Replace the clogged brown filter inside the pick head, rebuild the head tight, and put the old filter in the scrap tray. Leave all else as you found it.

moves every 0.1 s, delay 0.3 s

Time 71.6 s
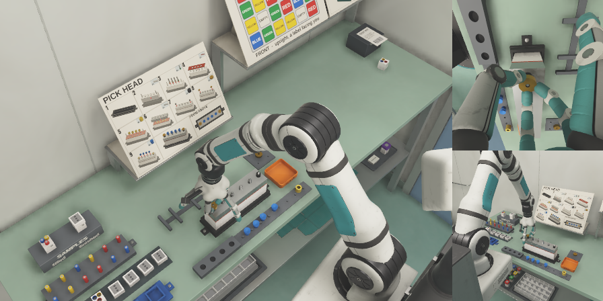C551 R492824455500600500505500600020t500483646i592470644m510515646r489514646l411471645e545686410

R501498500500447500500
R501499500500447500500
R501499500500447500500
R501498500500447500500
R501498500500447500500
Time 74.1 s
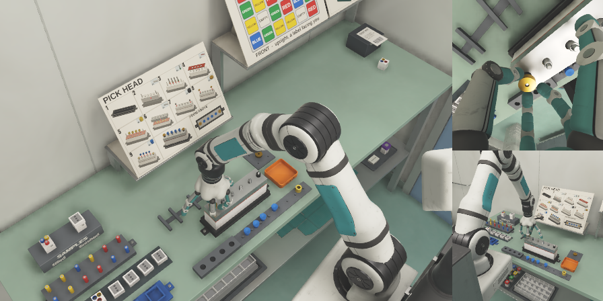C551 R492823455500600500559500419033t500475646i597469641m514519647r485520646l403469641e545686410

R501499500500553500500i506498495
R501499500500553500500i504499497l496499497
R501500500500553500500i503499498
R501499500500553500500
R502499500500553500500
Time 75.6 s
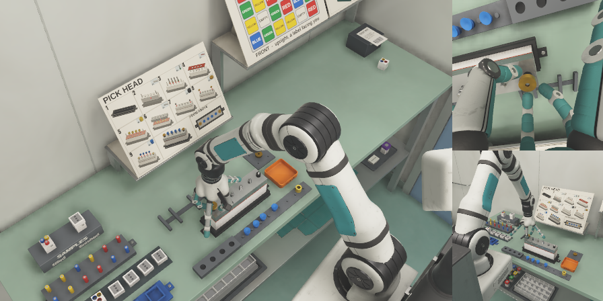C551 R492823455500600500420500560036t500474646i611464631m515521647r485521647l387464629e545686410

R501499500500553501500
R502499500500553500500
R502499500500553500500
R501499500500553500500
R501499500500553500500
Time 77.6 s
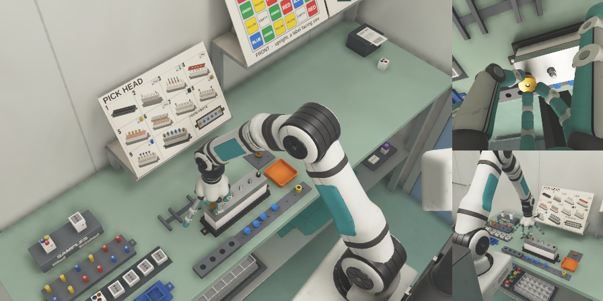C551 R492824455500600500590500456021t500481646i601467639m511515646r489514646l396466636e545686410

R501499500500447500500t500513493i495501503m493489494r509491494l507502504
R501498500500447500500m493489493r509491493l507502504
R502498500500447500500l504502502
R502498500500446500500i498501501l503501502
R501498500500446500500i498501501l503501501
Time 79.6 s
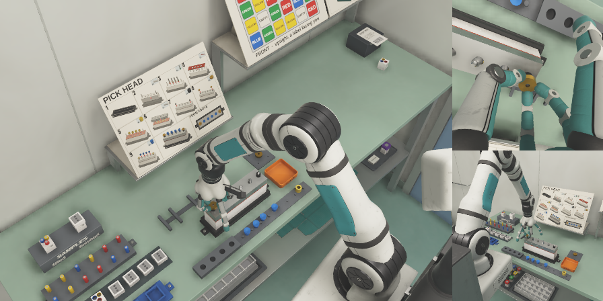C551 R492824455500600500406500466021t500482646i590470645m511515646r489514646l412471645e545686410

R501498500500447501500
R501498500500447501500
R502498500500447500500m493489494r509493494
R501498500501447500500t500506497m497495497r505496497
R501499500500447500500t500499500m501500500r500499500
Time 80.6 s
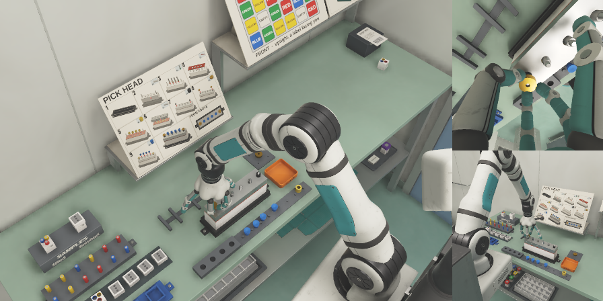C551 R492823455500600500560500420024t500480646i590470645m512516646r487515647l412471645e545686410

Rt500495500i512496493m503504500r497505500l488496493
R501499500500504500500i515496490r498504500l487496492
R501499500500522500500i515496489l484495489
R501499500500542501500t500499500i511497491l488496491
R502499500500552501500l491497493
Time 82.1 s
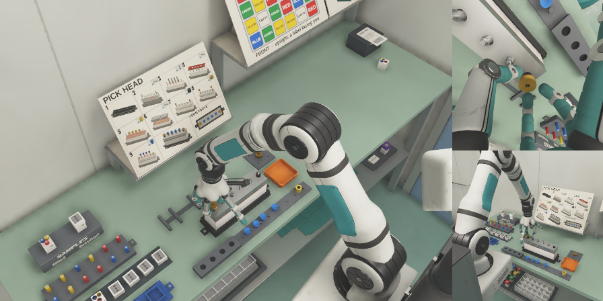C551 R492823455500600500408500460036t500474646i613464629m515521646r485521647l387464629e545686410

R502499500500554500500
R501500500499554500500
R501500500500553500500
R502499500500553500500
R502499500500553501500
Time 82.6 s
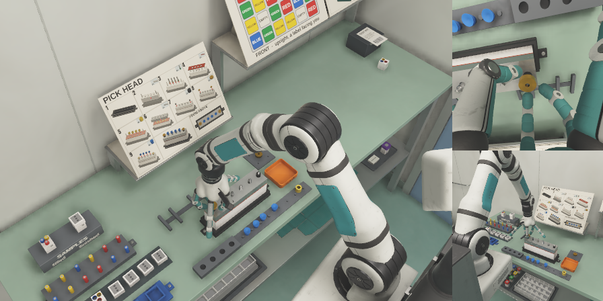C551 R492823455500600500417500556036t500474646i613464629m515521646r485521647l387464629e545686410

R501499500500553501500
R501499500500553500500
R501499500500553500500
R501499500500553500500
R501499500500553500500
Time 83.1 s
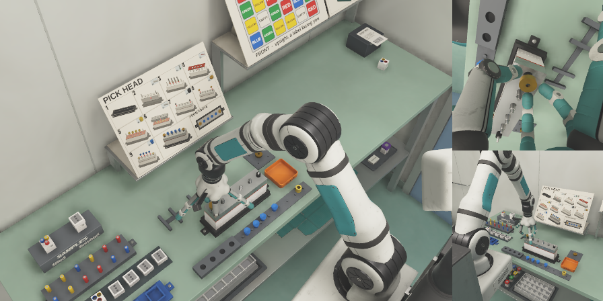C551 R492823455500600500502500600036t500474646i613464629m515521646r485521647l387464629e545686410

R502499500500553500500
R502499500500553500500r500499500
R501499500500553501500t500504500m498497500r502496500
R501499500500553501500r503496500
R502499500500553500500t500504500m498497500r503496500
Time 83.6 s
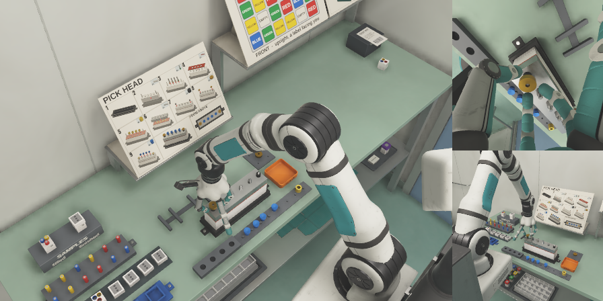C551 R492823455500600500585500553036t500474646i613464629m515521646r485521647l387464629e545686410

R501499500500553500500t500504500m498497500r503496500
R501499500500539500500t500504500m498497500r503496500
R501499499500518500500t500504500m498497500
Rt500501500m500499500r501498499
Rt500506496i497501503m497496497r503494496l502500502
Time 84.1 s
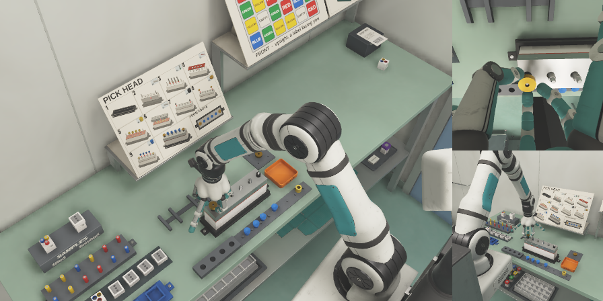C551 R492823455500600500592500460026t500479646i613464629m513517646r488516647l387464629e545686410

Rt500512493i495502505m494492495r506490494l505501504
R501500500500486500500t500515491i494502505m492490493r507488492l507502506
R502499500500465500500t500514492i494502505m493491494r506489493l506502505
R502498501500451500500i494502505m494490494r507489493l506502505
R501498501500447500500t500513493i494502505m495489495l506502505
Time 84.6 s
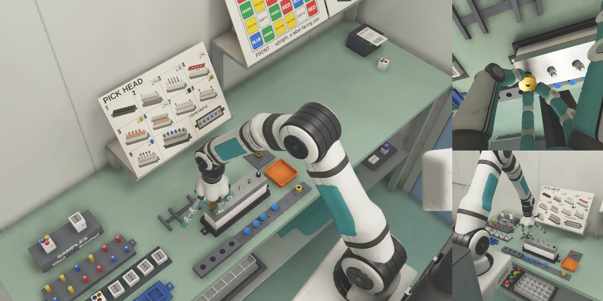C551 R492823455500600500589500454022t500481646i610465632m511516646r490515646l390464632e545686410

R501498500500447500500i494502504m496489495l506502505
R501498500500447501500i494502504l506502504
R501499500500446501500i495501503m496489494l503501502
R501499500500446500500i494502504
R501498500500447500500i494502503r508490494l502501501
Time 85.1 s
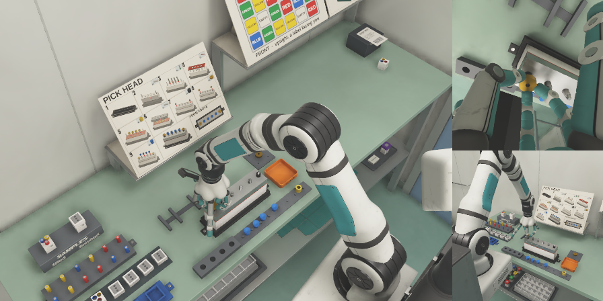C551 R492823455500600500590500543021t500482645i601468639m510516646r489514646l398467639e545686410

R501498500500447500500
R501499500500447500500
R501499500500447500500i496501502m496489494l503501502
R501499500500447500500
R501499499500447500500
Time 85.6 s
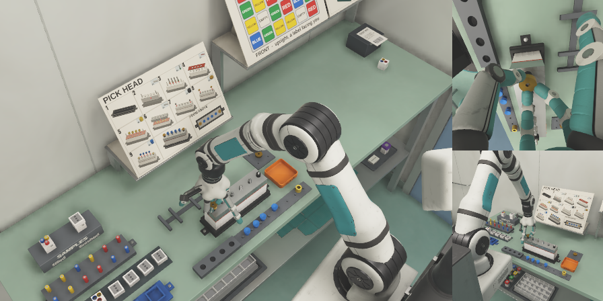C551 R492823455500600500513500599021t500482646i593470643m510516646r489514646l403469642e545686410

R501499499500446500500
R501499499500446500500
R501499499500447500500
R501499499500447500500
R502498499500447500500m497489494
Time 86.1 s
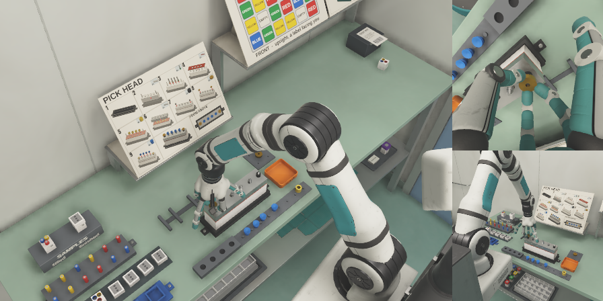C551 R492823455500600500424500565021t500482646i589471645m510516646r489514646l406469643e545686410

R502499499500447500500
R502499499500447500500
R502499499500446500500
R502499500500446500500
R502499500500447499500
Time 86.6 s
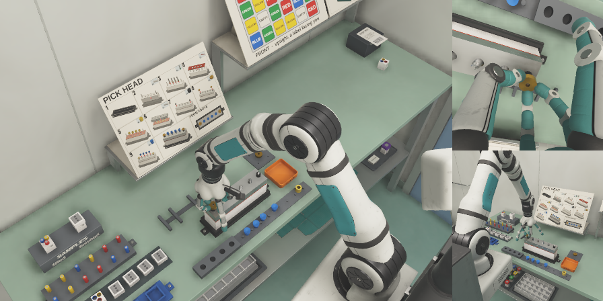C551 R491823455500600500404500472021t500482646i589471645m511516645r489514646l406470643e546686410

R502499500500447499500
R502499500500447500500
R502498500500447500500
R502498500500447500500t500508496m498493497r505494496
R502499500500446500500t500501499m500499499r501499499
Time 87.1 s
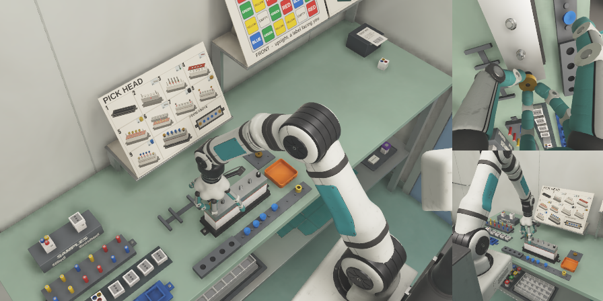C551 R491823455500600500472500404021t500482646i589471645m511516645r490514646l406470643e545686410

R502499500500453500500t500499500m500501500r500501500
R502499500500473500500m501501500r500501500
Rt500499500r500501500
Rm501501500
Rt500496500m502503500r498503500
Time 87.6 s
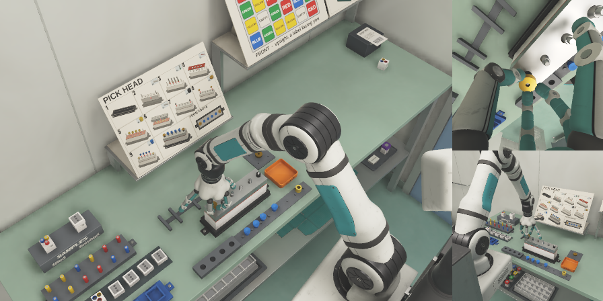C551 R492823455500600500559500419024t500480646i589471645m511517646r489515647l406470643e545686410

Rr497504500
R501499500500504501500i502499499m501502500l499500499
R501499500500522501500i512496493m501501500r497504500l490497494
R501499500500542500500t500499501i515495491m501501501l489496493
R501499500500551500500i515495491m502501501l489496492
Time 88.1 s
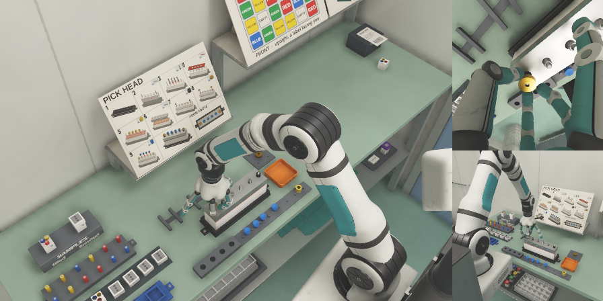C551 R492823455500600500560500420031t500476646i589471645m513519646r487518647l406470643e545686410

R501499500500553500500t500499500i512496491l492497494
R502499500500553500500t500499500i509497492
R502499500500553500500i507498494l495498495
R501499500500553500500
R501499500500553500500l496499497
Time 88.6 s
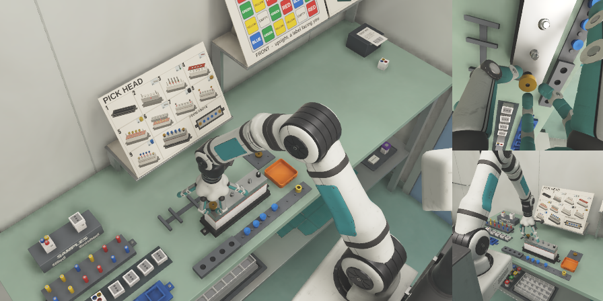C551 R492823455500600500484500401035t500475647i607465634m515520647r484521647l395466636e545686410

R501499500500553500500
R501499500500553500500
R501499500500553501500l496499497
R501500500500553501500l496499496
R502499500500554500500
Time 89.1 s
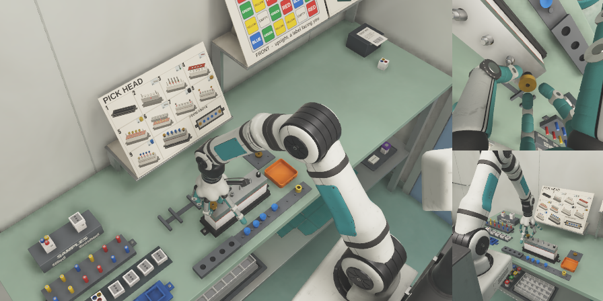C551 R492823455500600500408500460036t500474647i613463629m515520647r484521647l392465634e545686410

R502499500500554500500l497499497
R501499500500553500500
R501499500500553500500
R501499500500553501500
R502499500500553501500
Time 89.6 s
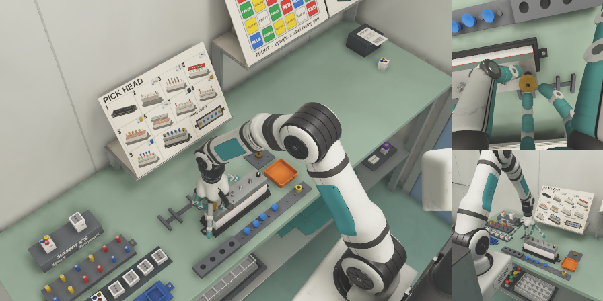C551 R492823455500600500417500556036t500474647i613463629m515520647r484521647l388464630e545686410

R502499500500553500500
R501499500500553500500
R501499500500553501500
R501499500500553501500
R502499500500553500500
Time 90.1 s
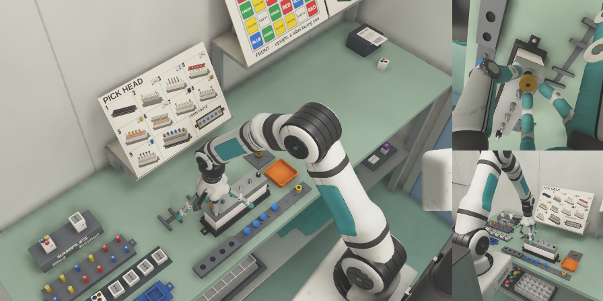C551 R492823455500600500501500600036t500474647i613463629m515520647r484521647l387464629e545686410

R501500500500553500500
R501500500500553500500t500501500m499499500r501499500
R501499500500553500500t500505500m497497500r503496500
R502499500500553501500m497496500
R502499500500553501500t500505500m497496500r503496500
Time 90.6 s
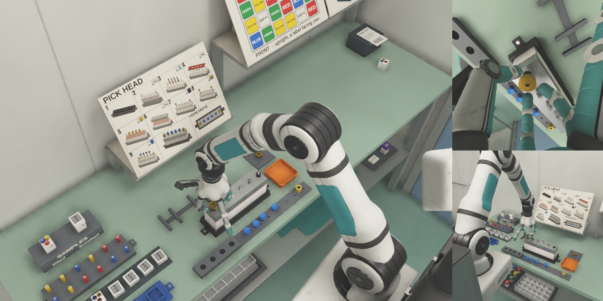C551 R492823455500600500585500553036t500474647i613463629m515520647r484521647l387464629e545686410

R501499499500553500500t500505500m497496500r503496500
R501499500500539500500t500502499m499499499r501499499
R501499500500518500500t500506497i499500501m497496497r503496497l502500502
Rt500511494i496501504m494492495r505492495l506502505
Rt500514491i493502506m493490493r507489493
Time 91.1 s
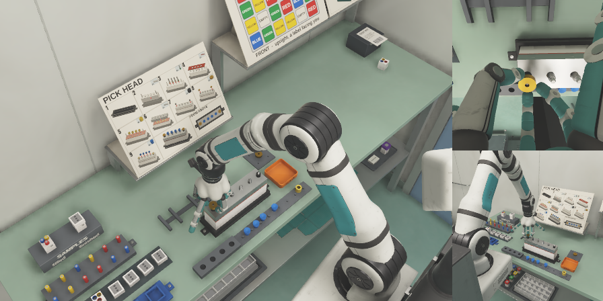C551 R492823455500600500592500460025t500480647i613463629m512517647r488517647l387464629e545686410

Rt500511494i493502506m495492495r505491495l506502505
R501498499500486500500t500508495i494502505m496494496r504493496l506502505
R501498499500464500500t500508496i494502505m496494497l506502505
R501498500500451500500t500509495i494502505l506502504
R501498500500447500500t500511494m495492495r505491495l506502504
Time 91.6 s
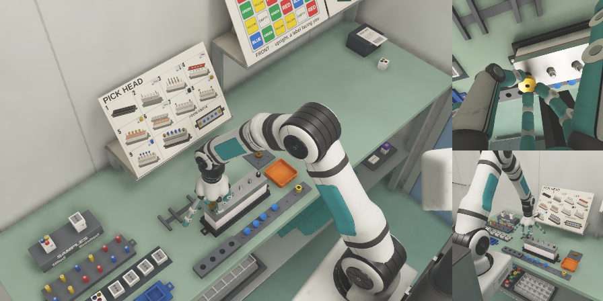C551 R492823455500600500589500455021t500482646i606465635m511515645r489516646l393465634e545686410

R502498500500447500500t500513493m494490494r506490494l507502504
R502498499500447500500l507502504
R502498499500447500500l506502504
R501498500500446500500m494491495l506502503
R501498500499446500500
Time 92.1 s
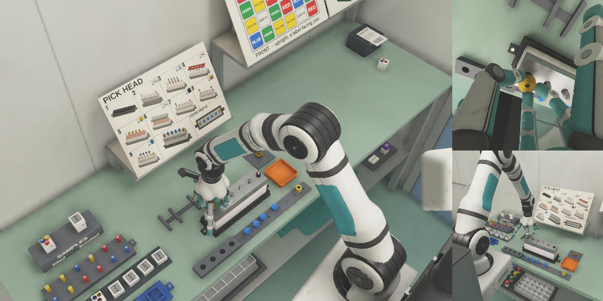C551 R492823455500600500590500543021t500481646i600467640m510515645r489516646l403468641e545686410

R502498500499447500500
R502498500500447500500
R502498500500447501500
R502498500500447500500
R502498500500447500500
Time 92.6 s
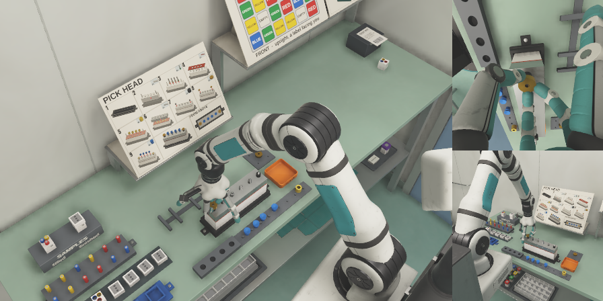C551 R492823455500600500513500599021t500481646i600467640m510515646r489516645l410471645e545686410

R501498500500446500500
R502498500500446500500
R502498500500447500500
R501498501500447500500
R501498501500447500500r505489495l501500500
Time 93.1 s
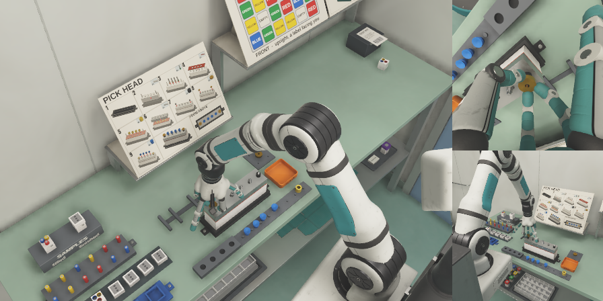C551 R492823455500600500423500564021t500482646i600467640m510515646r489516646l410471645e546686410

R501498501500447500500
R501498501500447500500
R501498501500446500500
R501499501500446501500
R501499500500447501500
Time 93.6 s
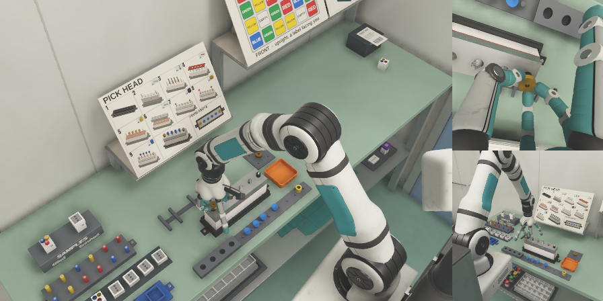C551 R492823455500600500404500471021t500481646i600467640m510515646r489515646l411471645e545686410

R501498500501447500500
R501498500501447500500
R501498500500447500500
R501499500500447500500t500508496m497494497r503493497
R501499500500446500500t500501499m500499499r501499499
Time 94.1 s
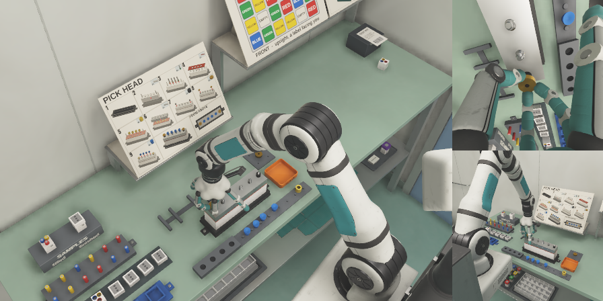C551 R492823455500600500473500404021t500481646i600467640m510515646r489515646l411471645e546686410

R501498500500453501500t500499500m500501500r500501500
R501499500500473501500m500501500r500501500
R501499500t500499500m501500500r499501500
Rm501500500
Rt500496500i501500499m504502500r497504500l498500499
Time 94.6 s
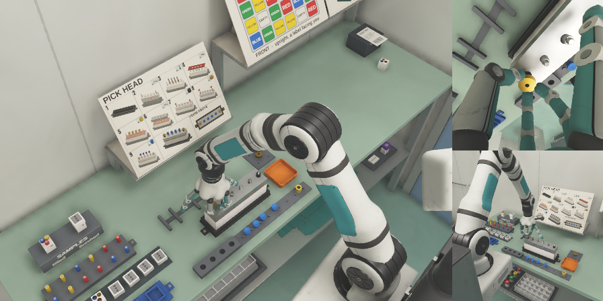C551 R492823455500600500559500419024t500480646i600467640m511517646r488516646l411471645e546686410

Rm504503499
R502499500500501500500r498503500
R502499500500517500500i506498496m502502500l491497495
R501499500500538500500t500499500i509497493l488496493
R501499500500550500500t500499500i510497492l483494489
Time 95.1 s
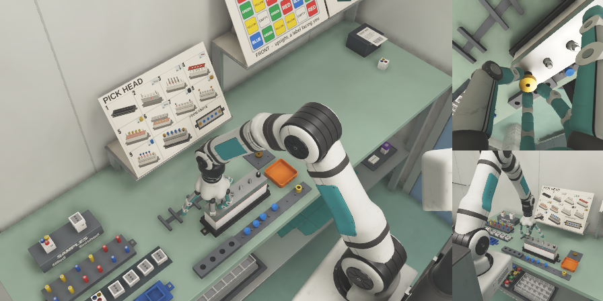C551 R492823455500600500561500421032t500476646i600468640m514519646r486519646l410471644e546686410

R501499500500552500500i507498494r499501500l488496492
R502500500500552500500t500499500i505498496l492497494
R501499500500552500500i503499497l494498495
R501499500500552500500
R501499500500552500500l496499497
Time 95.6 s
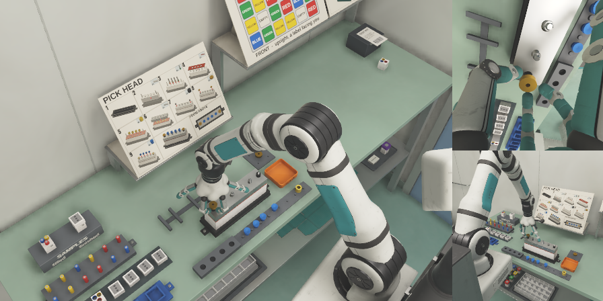C551 R492823455500600500490500401035t500475646i610464632m515520646r485520646l393465634e546686410

R502500499500552500500i503499497
R501499500500552500500
R501499500500552501500
R501499500500552501500
R502499500500552500500
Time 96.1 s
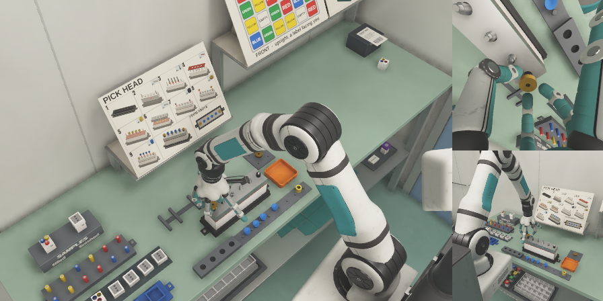C551 R492823455500600500412500453036t500474646i611464631m515520646r484521646l387463629e545686410

R501499500499552500500
R501499500500552500500
R502499500500552500500
R502499500500552501500
R501499500500552501500
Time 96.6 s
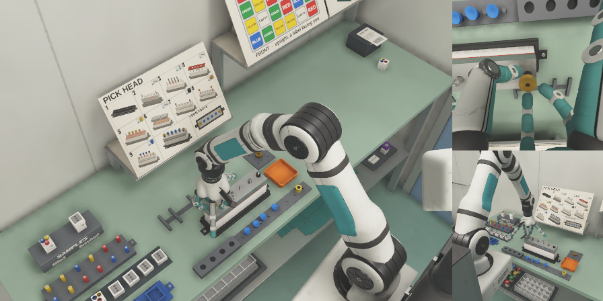C551 R492823455500600500411500546036t500474646i612464630m515520646r484521646l387463629e545686410

R501499500500552500500i501500499r501499500
R501499500500552500500t500504500m498497500r503497500
R501499500500552500500
R502499500500552500500t500504500r503496500
R502500500500551500500t500504500i502499498m498497500r503496500
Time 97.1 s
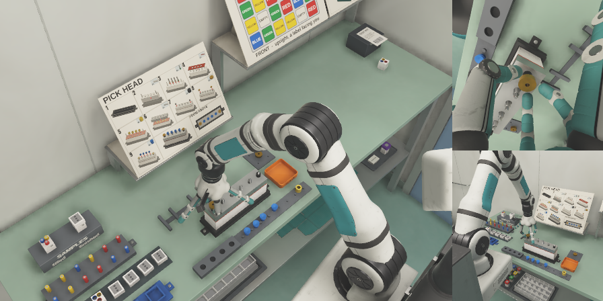C551 R492823455500600500489500599035t500474646i611464631m515520646r485521646l387463629e546686410

R501500500500536501500t500504500m498497500r503496500
R501499500500515501500t500504500
R502498500500503500500t500499500r500499499
R501499500t500505497i500500499m498497498r503495497l501500501
Rt500508495i496501503m496495497r504493496l505501504
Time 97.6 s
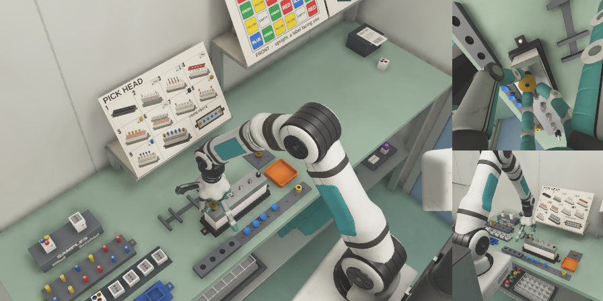C551 R492823455500600500564500577024t500480646i611464631m512516646r489516647l387463629e546686410

Rt500507496i493502506m497497497r504495497l507502506
R501499500500485500500t500508496i494502505m496496497r505494496
R501498500500463500500t500509496i496501503m496495497r505493496l506502505
R501498500500451501500i497501502m496494497r506492496l506502505
R502499500500448501500t500511495m495493496r507491495l506502505
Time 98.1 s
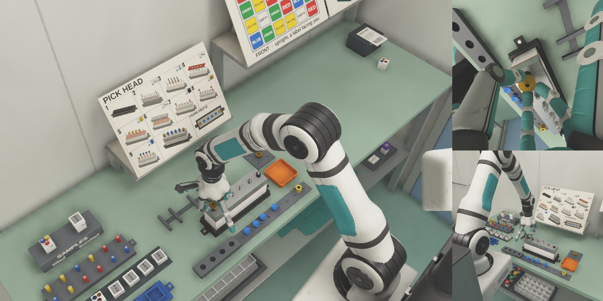C551 R492823455500600500563500578022t500481645i604466637m511515645r489515646l392465633e545686410

R502499500500448500500t500513493m494491495r509490493l506502504
R501499500500448500500i501500499l503501502
R501499500500448500500
R502498500500448500500l503501502
R501498500500448500500
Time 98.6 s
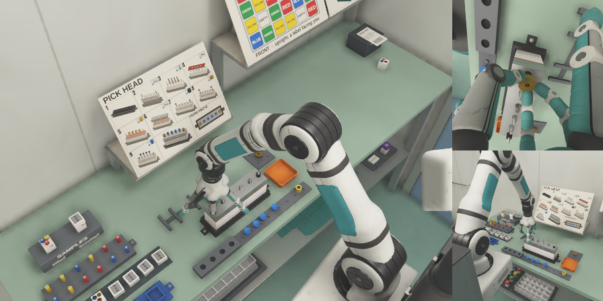C551 R492823455500600500477500597020t500482646i597468642m511515645r489514646l401467640e546686410

R501499500500448500500
R501499500500448500500
R501499500500448500500
R501498500500448500500
R501498500500448500500
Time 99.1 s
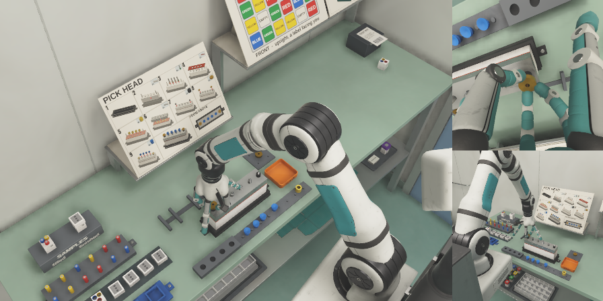C551 R492823455500600500407500536020t500482646i595469643m511515645r489514646l404468642e546686410

R501499500500448500500
R502499500500448501500
R502499500500448501500
R502499500500448500500
R501499500501447500500
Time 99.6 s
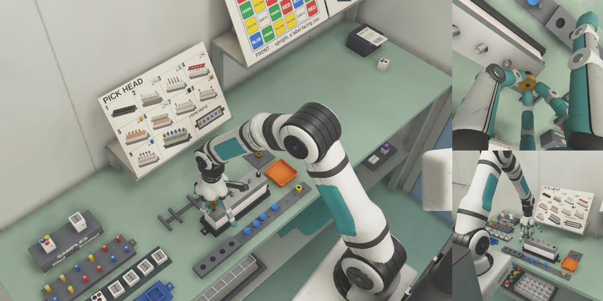C551 R491823455500600500418500443020t500482646i595469643m511514645r490515646l404469642e546686410

R501499500500447500500
R501498500500448500500
R502499500500449500500
R502499500500448500500
R501498500500461500500
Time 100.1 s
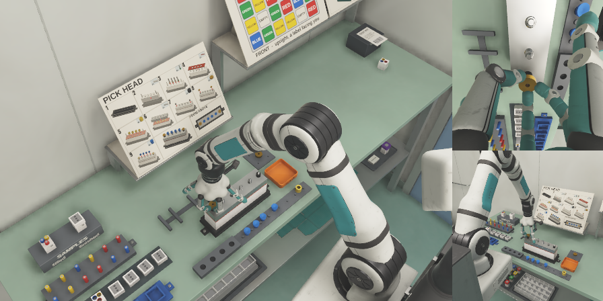C551 R492823455500600500502500400020t500482646i595469643m511514645r490515646l404469642e546686410

R501496500500483501500
R501496500500496501500
Rt500510494m494494496r506492495
R501499500t500508495m495496497r505494496
hold
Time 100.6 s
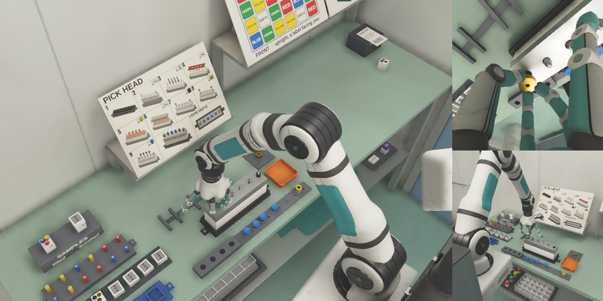C551 R492822455500600500561500421020t500482646i595469643m511514645r490515646l404469642e546686409

hold
R502495500t500508496m496495497
R502487500
R501477501500510500500
R501467503500526500500
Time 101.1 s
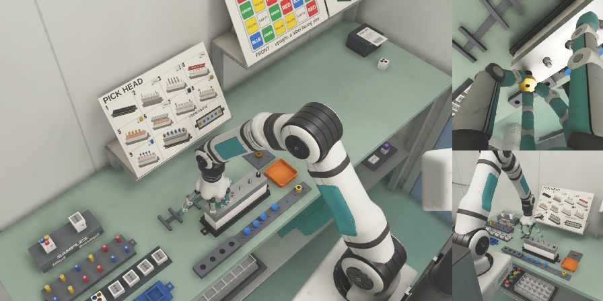C551 R492822455500600500562500421021t500482645i595469643m511515646r489515646l404469642e546685409

R502463509500539500500t500509496m495494496r507492495
R503464516500547500500t500510495m494493496r507491494
R503470523500551500500t500512494m493492495r508490494
R503477528499552500500t500512493r508490493
R503486532499552500500
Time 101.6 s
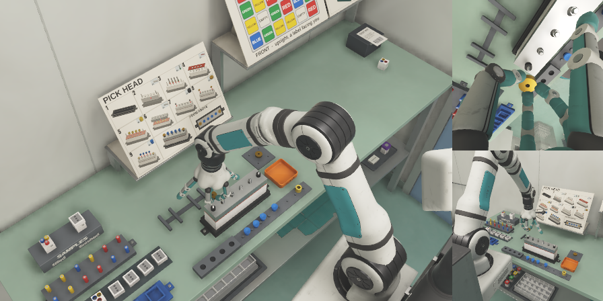C551 R492807458500600500523500403021t500482645i595469643m511515646r489515646l404469642e553680405

R503494535500552500500
R503503536500552499500
R504511536500552500500
R504521536500553500500
R503530534500552500500
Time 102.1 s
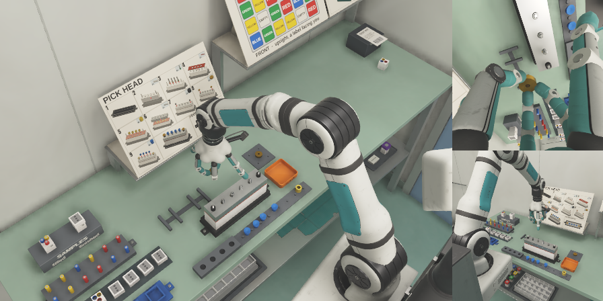C551 R493799474500600500432500426020t500483645i595469643m511515646r490515646l404469642e552684412

R503540529501550500500
R503546524501548500500
R502550517501545500500
R501552511501541500500
R501551506501532501500
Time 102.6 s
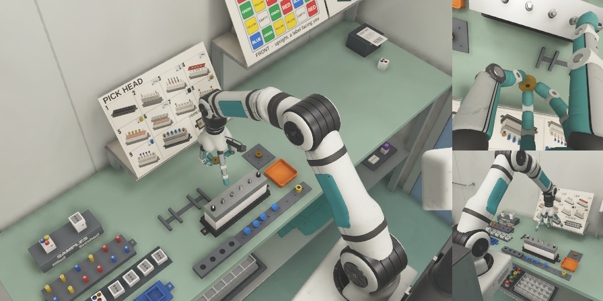C551 R494815492500600499401500513020t500483645i595469643m511515646r490515646l404469642e546698427

R502550502501522501500
R501542500501512500500
R501530499t500511494i504498497
R501519499500501501500t500505497i502499499m497496497r504495497
R501512499t500499500i501500500m500500501r500500501
